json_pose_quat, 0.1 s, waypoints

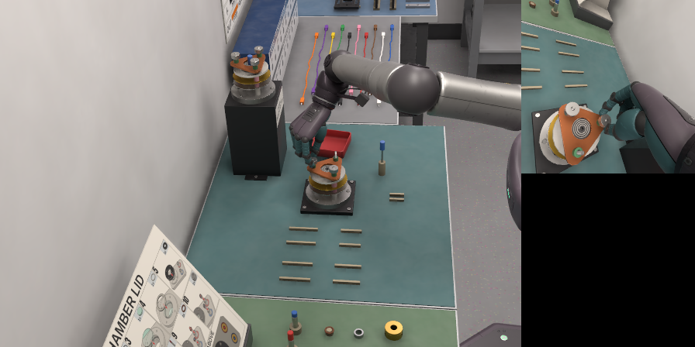R 608 -51 123, 0 1 -100, 62 79 0, 0, tips 4 36 125, 24 58 125, 6 45 70, -10 41 63, -21 41 56. Base. Camera 308 1378 1180, 23 -77 -60, -97 -23 -8
{"arm": {"position": [0.608, -0.051, 0.123], "rotation": [0.000, -0.326, -0.945, -0.003], "gripper": 0.000, "thumb": [0.004, 0.036, 0.125], "index": [0.024, 0.058, 0.125], "middle": [0.006, 0.045, 0.070], "ring": [-0.010, 0.041, 0.063], "little": [-0.021, 0.041, 0.056]}, "base": [0.000, 0.000, 0.000]}

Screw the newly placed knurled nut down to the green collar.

{"arm": {"position": [0.608, -0.052, 0.124], "rotation": [0.000, -0.327, -0.945, -0.002], "thumb": [0.016, 0.045, 0.123], "index": [0.019, 0.050, 0.121], "middle": [0.006, 0.045, 0.069], "little": [-0.021, 0.041, 0.055]}}
